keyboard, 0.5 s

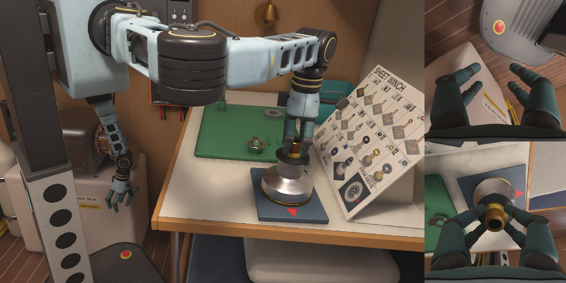R 205 334 624, 0 100 -1, -19 -1 -98, 27, tips 19 -22 131, 19 22 131, -19 21 131, -19 -22 131. L -359 895 1061, -17 98 -11, -47 -17 -87, 46, tips 19 31 131, 19 -31 131, -19 -31 131, -19 31 131. Base. Camera 1358, 2 47 88, 100 -5 0

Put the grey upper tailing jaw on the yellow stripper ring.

R> d2 r26 w15 l1 x1 thumb 0 1 0 index 0 -1 1 ring 0 1 1
